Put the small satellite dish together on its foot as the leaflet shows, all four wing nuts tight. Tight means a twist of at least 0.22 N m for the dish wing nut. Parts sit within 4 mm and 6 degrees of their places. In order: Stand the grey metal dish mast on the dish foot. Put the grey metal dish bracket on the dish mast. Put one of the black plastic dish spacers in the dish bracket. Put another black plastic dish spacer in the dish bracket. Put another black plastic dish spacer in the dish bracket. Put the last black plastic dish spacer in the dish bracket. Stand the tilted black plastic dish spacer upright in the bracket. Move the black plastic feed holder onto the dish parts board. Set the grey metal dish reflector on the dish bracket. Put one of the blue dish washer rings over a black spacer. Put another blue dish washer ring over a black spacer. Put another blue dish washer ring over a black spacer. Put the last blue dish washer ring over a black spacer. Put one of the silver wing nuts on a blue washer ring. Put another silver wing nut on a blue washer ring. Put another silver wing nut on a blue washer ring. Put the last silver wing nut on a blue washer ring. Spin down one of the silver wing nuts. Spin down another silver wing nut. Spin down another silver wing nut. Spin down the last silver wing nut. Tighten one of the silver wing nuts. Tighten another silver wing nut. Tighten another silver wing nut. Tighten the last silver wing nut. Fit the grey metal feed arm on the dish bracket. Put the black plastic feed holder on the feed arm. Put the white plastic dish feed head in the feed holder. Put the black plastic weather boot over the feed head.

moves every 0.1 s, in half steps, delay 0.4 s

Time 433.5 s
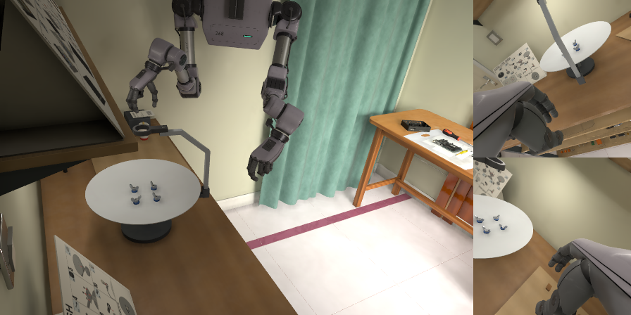C530 R424637569509600499421506439064t515507624i524586626m505586626r489540566l473537559e459640640 L533663504500600500575500567023t515472624i522434625m505435625r489460566l473462560e549620598

R470552615506550502500
R471550611506552502500
R473548605505552504500
R472552609505552504500
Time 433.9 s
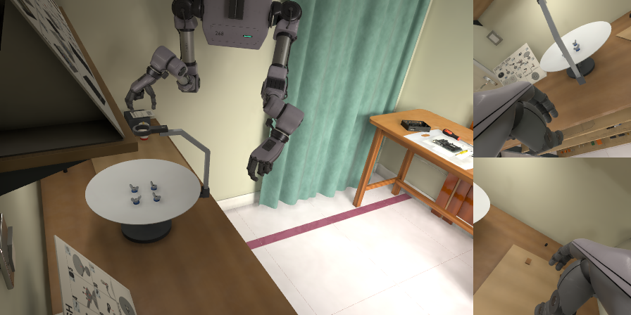C530 R416649593507600499404506473072t515504624i524591626m505590626r489540566l473537559e456642664 L533663504500600500575500566023t515472624i522434625m505435625r489460566l473462560e549620598

R473558607502550505500
R473564605502552505500
R479572590500550504500
R484574571500544504500
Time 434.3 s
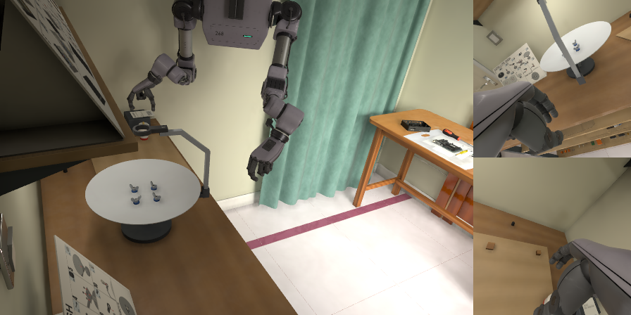C530 R410660618504600500401504512078t515501624i525593626m505593626r489540566l473537559e449637688 L533663504500600500575500566023t515472624i522434625m505435625r489460566l473462560e549620598

R492564540501526503500
R497550514
R500526500
hold
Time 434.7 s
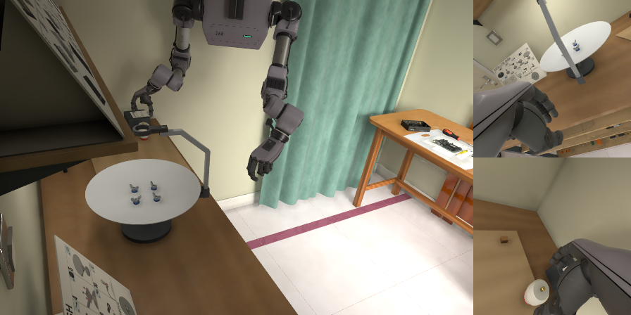C530 R405675639501600499412501547078t515501624i525593626m505593626r489540566l473537559e440628707 L533663504500600500575500567023t515472624i522434625m505435625r489460566l473462560e549620598

R500500500
hold
R500504500
R502520501
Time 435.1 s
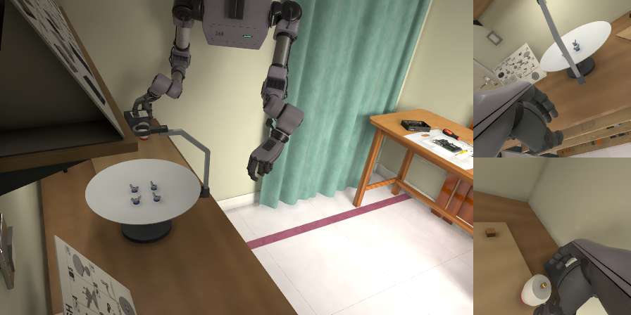C530 R404683642500600500416500554078t515501624i525593626m505593626r489540566l473537559e440626709 L533663504500600500575500567023t515472624i522434625m505435625r489460566l473462560e549620598

R504534501
R504544501
R502546501
R499540502
R498530499
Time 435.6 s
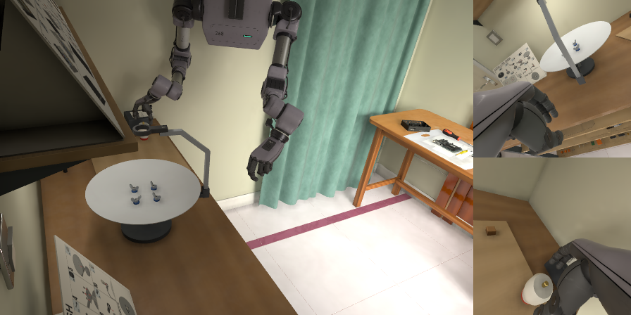C530 R404686642500600500416500554078t515501624i525593626m505593626r489540566l473537559e440626708 L533663504500600500575500567023t515472624i522434625m505435625r489460566l473462560e549620598

R498516499
hold
hold
Rt500502500m500498500
